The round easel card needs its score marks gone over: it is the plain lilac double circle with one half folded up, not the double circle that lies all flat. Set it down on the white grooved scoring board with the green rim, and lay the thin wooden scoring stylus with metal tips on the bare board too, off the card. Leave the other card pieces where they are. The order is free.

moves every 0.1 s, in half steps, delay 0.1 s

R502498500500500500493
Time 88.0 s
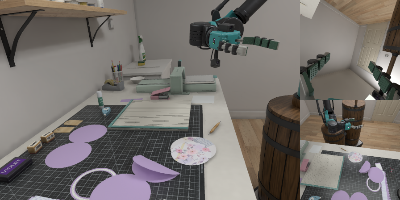C519 R569520390545515412589501545116

R489506493508496508500
R471520481524490520485
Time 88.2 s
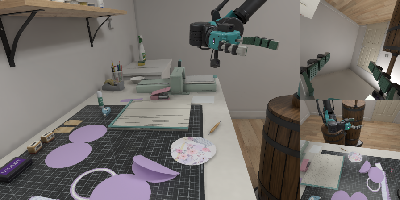C519 R569521390545516412589501546116

R457532472535484528500
R451534470536480533480
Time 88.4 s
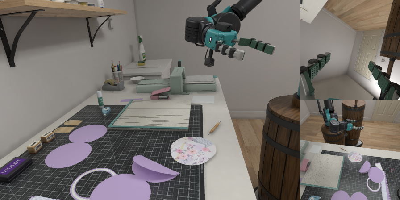C519 R564524387547530417586504550111

R451534472536480533500
R453534473538478533492
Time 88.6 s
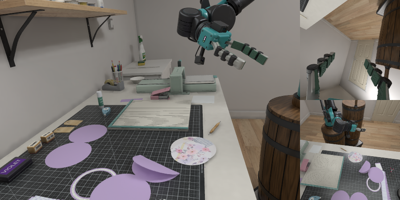C519 R558528384549546426581507558094

R453532473535476535500
R451532472534474532490
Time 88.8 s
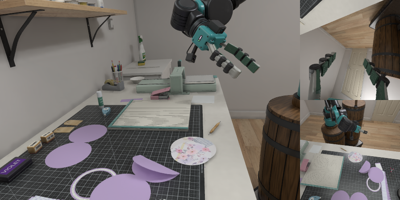C519 R553532381549562438574508567086

R451532472534474532500
R451532472534472532491
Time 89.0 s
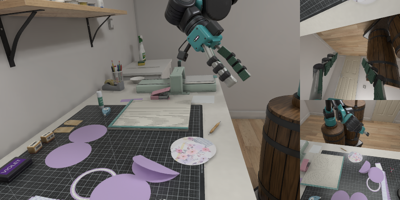C519 R547536378546574452566507575079

R452532475534472532500
R452532475532470532491
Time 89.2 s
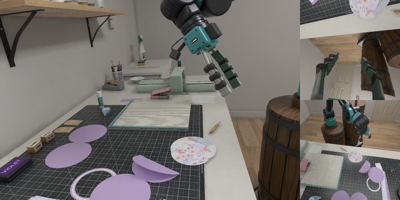C519 R542540375541585467556505583072

R455530473532468530500
R453530473533468528492
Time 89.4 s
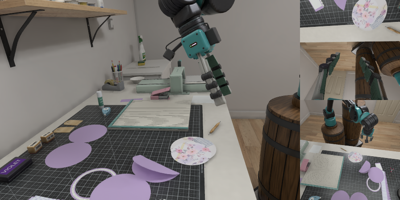C519 R536544372534592482545500589065

R453530473533468528500
R452530475533466528492
